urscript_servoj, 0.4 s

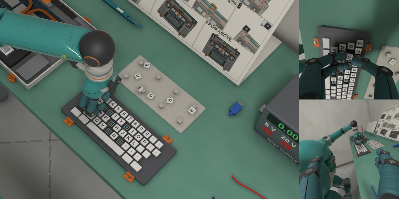R joints 2 79 43 118 -16 70 -140, 347 -253 204, 3 99 -10, 95 -6 -31, 126, tips 0 -75 146, 12 74 147, -12 74 147. L joints 99 79 -56 120 -83 96 68, 453 228 22, 1 1 -100, 100 5 1, 6, tips 0 13 130, 12 -13 131, -12 -8 129. Torso joints 355. Base. Camera 72 -194 1083, 39 28 -88, 66 -75 5
servoj([0.0286, 1.3710, 0.7454, 2.0625, -0.2750, 1.2238, -2.4488]) # right
rq_move(0) # right
set_thumb([0.000, -0.075, 0.146]) # right
set_index([0.012, 0.074, 0.147]) # right
set_middle([-0.012, 0.074, 0.147]) # right
servoj([1.7293, 1.3743, -0.9764, 2.0875, -1.4514, 1.6721, 1.1832]) # left
rq_move(242) # left
set_thumb([0.000, 0.013, 0.130]) # left
set_index([0.012, -0.013, 0.131]) # left
set_middle([-0.012, -0.008, 0.129]) # left
set_torso([0.355])
set_base([0.000, 0.000, 0.0000])

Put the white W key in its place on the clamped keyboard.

servoj([0.0291, 1.3716, 0.7463, 2.0629, -0.2746, 1.2235, -2.4482]) # right
servoj([1.7203, 1.3838, -0.9744, 2.0846, -1.4477, 1.6611, 1.1827]) # left
rq_move(255) # left
set_thumb([0.000, 0.010, 0.128]) # left
set_index([0.012, -0.007, 0.128]) # left
set_middle([-0.012, -0.007, 0.129]) # left
